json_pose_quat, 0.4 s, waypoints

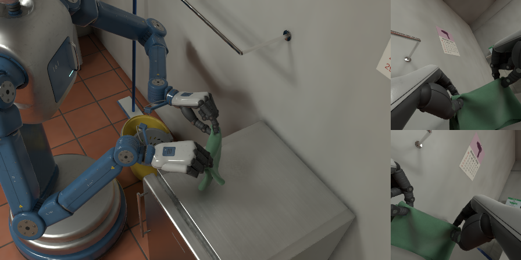R 742 -175 1003, 64 22 -73, 75 -1 66, 0, tips 19 57 174, 23 82 177, 10 64 89, -14 61 80, -31 59 72. L 737 -4 998, 73 -41 -55, -60 -1 -80, 0, tips 27 -58 175, 24 -80 177, 10 -64 89, -14 -61 80, -31 -59 72. Camera 846 -1044 2176, -11 65 -75, 98 22 4
{"right": {"position": [0.742, -0.175, 1.003], "rotation": [0.172, 0.634, 0.682, 0.323], "gripper": 0.000, "thumb": [0.019, 0.057, 0.174], "index": [0.023, 0.082, 0.177], "middle": [0.010, 0.064, 0.089], "ring": [-0.014, 0.061, 0.080], "little": [-0.031, 0.059, 0.072]}, "left": {"position": [0.737, -0.004, 0.998], "rotation": [0.173, -0.554, 0.683, -0.442], "gripper": 0.000, "thumb": [0.027, -0.058, 0.175], "index": [0.024, -0.080, 0.177], "middle": [0.010, -0.064, 0.089], "ring": [-0.014, -0.061, 0.080], "little": [-0.031, -0.059, 0.072]}}

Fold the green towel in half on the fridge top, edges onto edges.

{"right": {"position": [0.714, -0.169, 1.002], "rotation": [0.225, 0.692, 0.612, 0.311], "thumb": [0.024, 0.077, 0.167], "index": [0.027, 0.059, 0.168], "ring": [-0.014, 0.061, 0.079], "little": [-0.030, 0.059, 0.072]}, "left": {"position": [0.743, 0.007, 0.998], "rotation": [0.120, -0.489, 0.735, -0.454], "thumb": [0.024, -0.078, 0.166], "index": [0.027, -0.057, 0.167], "middle": [0.010, -0.063, 0.089], "ring": [-0.014, -0.062, 0.079]}}
